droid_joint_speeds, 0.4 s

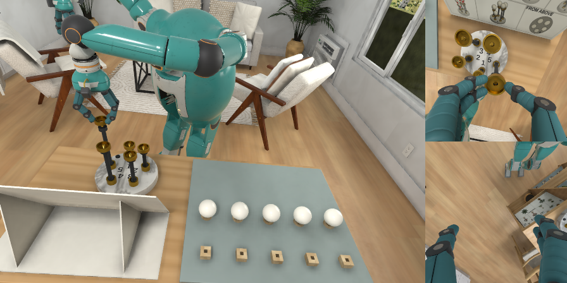R joints -20 134 45 106 131 -87 -54, 353 -305 325, 0 0 -100, 0 100 0, 126, tips 0 -75 146, 12 74 147, -12 74 147. L joints 99 45 -70 75 -82 99 8, 528 129 229, -1 1 -100, 73 -69 -2, 27, tips 0 22 145, 12 -22 146, -12 -22 146. Torso joints 486. Base. Camera 833 721 646, -66 -43 -62, -60 79 10

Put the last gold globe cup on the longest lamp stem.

[0.01, -0.01, 0.00, 0.00, 0.00, -0.01, 0.01, 0.00, 0.000, 0.000, 0.000, 0.000, 0.000, 0.000, 0.000, 0.000, 0.000, 0.01, 0.02, -0.08, 0.03, 0.03, -0.08, 0.01, 0.90, 0.000, 0.000, 0.000, 0.000, 0.000, 0.000, 0.000, 0.000, 0.000, -0.002, 0.000, 0.000, 0.000]
